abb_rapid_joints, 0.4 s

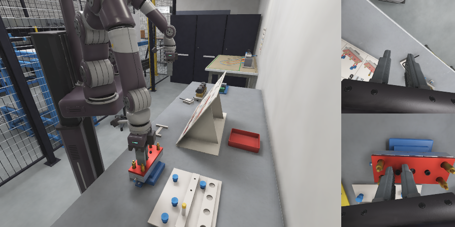R joints 57 15 35 115 0 15 -40, 218 -431 937, 0 0 -100, 30 95 0, 17. L joints -10 5 20 109 0 46 7, 386 133 1086, 0 0 -100, 5 100 0, 30. Torso joints 760. Base. Camera 247 -892 1353, 13 88 -47, 99 -14 0
T_ROB_R: MoveAbsJ [57.1,14.5,35.2,114.9,0.5,15.4,-40.0], vmax, fine, tool0;
T_ROB_R: g_MoveTo 16.6;
T_ROB_L: MoveAbsJ [-9.5,4.9,19.6,109.3,0.0,46.4,6.7], vmax, fine, tool0;
T_ROB_L: g_MoveTo 29.6;
Set_torso [760.2];
Set_base [0.0,0.0,0.0];

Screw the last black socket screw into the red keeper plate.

T_ROB_R: MoveAbsJ [56.6,14.3,35.4,115.0,-1.3,15.1,-92.9], vmax, fine, tool0;
Set_base [0.0,0.1,0.0];
